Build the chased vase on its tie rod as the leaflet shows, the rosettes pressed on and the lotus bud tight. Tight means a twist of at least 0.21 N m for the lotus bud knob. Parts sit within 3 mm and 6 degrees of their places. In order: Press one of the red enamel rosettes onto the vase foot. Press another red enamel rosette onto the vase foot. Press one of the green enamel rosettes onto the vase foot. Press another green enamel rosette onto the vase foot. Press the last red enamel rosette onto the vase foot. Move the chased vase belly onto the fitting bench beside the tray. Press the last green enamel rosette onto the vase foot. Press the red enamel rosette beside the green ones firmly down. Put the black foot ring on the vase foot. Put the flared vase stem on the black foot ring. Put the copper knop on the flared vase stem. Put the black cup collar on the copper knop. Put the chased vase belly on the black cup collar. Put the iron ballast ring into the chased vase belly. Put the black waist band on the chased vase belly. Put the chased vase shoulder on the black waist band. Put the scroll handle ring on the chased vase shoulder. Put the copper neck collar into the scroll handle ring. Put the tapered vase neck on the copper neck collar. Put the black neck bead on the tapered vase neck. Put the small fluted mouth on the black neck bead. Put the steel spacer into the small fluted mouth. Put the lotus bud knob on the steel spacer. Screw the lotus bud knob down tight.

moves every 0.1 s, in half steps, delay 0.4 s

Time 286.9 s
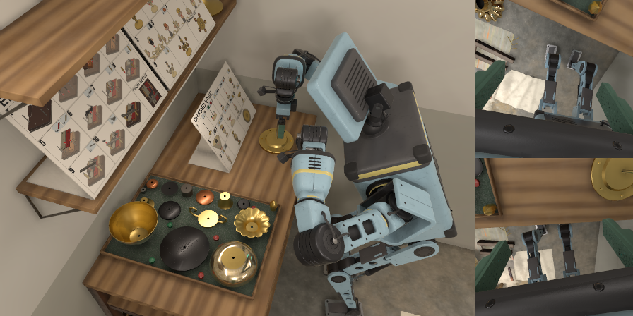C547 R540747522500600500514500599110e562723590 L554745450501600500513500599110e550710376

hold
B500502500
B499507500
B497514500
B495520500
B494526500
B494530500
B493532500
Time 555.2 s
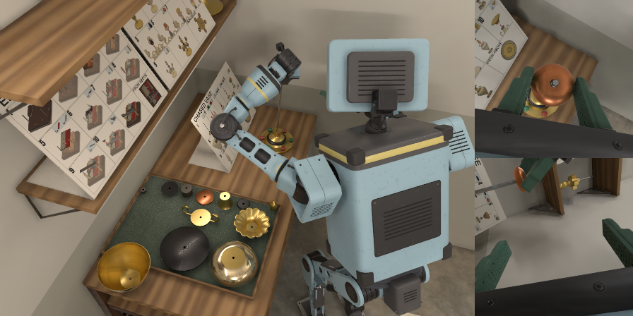C547 R587729567413466537531406487109e690802543 L543729571501578562600499499048e490726497

L500522500
L500528500500498500500
L500534500
L500536500500498500500
L499538498500496500500
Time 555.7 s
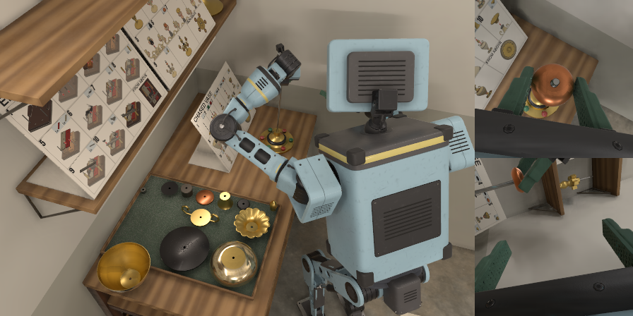C547 R587729567413466537531406487109e690802543 L543731571501578562600499499048e489728497

L500538500
L500538500500498500500
L500538500
L500538500500498500500
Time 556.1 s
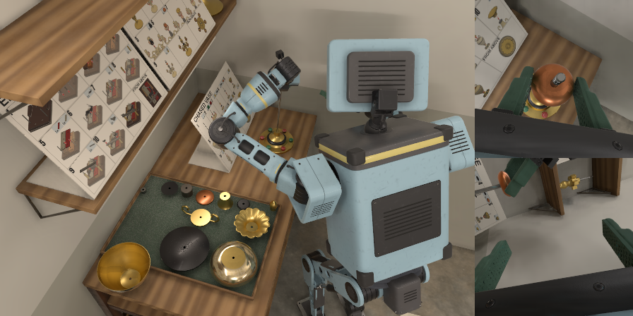C547 R587729567413466537531406487109e690802543 L543738571500578562600499501048e488732496

L500536500500498500500
L499536498500498500500
L499538498500498500500
L500538500500498500500
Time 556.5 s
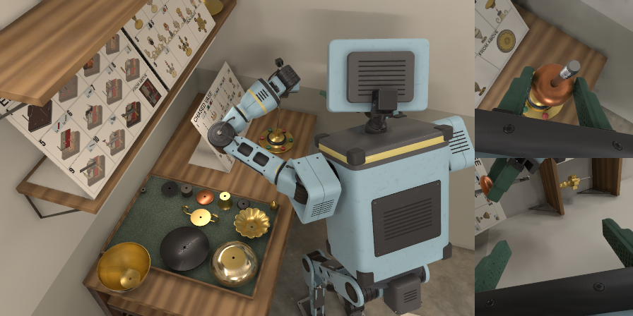C547 R587729567413466537531406487109e690802543 L543747571499578562600500502048e487737495

L500538500500498500500
L500538500500498500500
L500536500500498500500
L500538500500496500500
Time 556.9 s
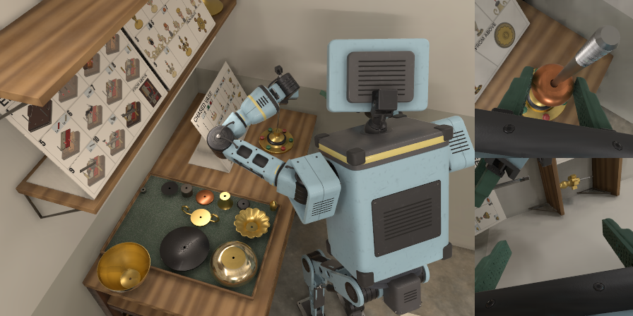C547 R587728567413466537531406487109e690802543 L542755571498578562600500504048e486741494

L500538500
L500538500500498500500
L499536498
L499538498500498500500
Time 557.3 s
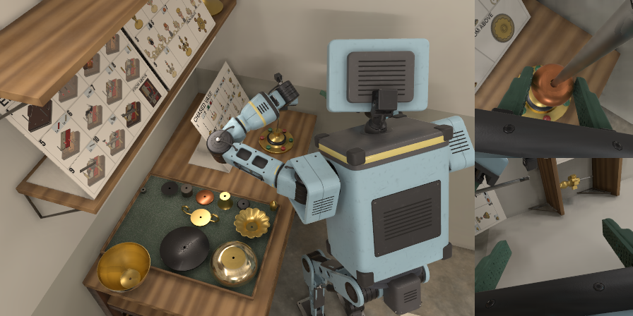C547 R587729567413466537531406487109e690802543 L542763571497578562600500506048e485746493

L500538500500498500500
L500536500500498500500
L500536500500496500500
L500538500
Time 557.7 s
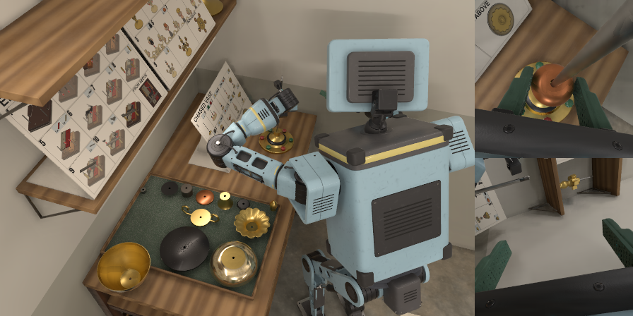C547 R587729567413466537531406487109e690802543 L542772571496578562600500507048e485750492

L500540500500498500500
L500536500
L502536499500498500500
L499538498
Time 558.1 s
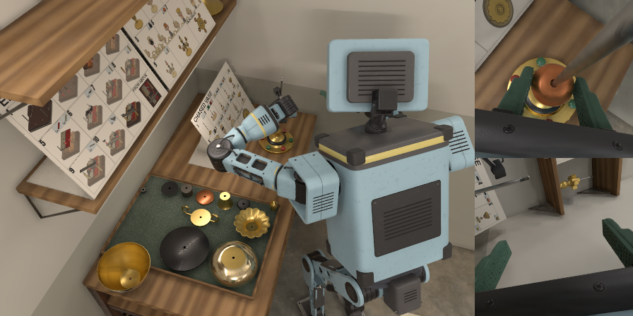C547 R587728567413466537531406487109e690802543 L542780571494578562600500510048e485755492

L500536500500498500500
L500528500
L500522500500498500500
L500516500
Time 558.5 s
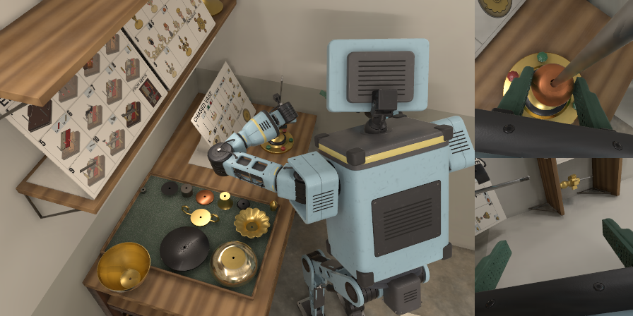C547 R587728567413466537531406487109e690802543 L542788571493578562599500511048e486759490

L500510500
hold
hold
hold
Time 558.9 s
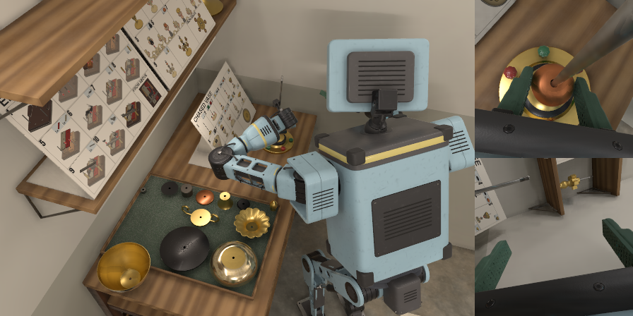C547 R587729567413466537531406487109e690802543 L542794571493578562599500512048e486762490

L500500500
hold
L500502500
hold
L502502499
L500502500
L500504500
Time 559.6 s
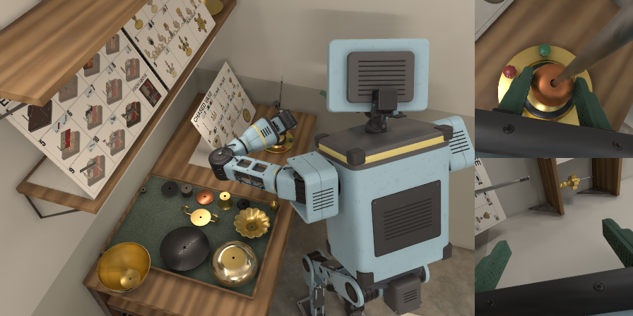C547 R587729567413466537531406487109e690802543 L542795571493578562599499512048e486762490

hold
hold
L500502500
hold
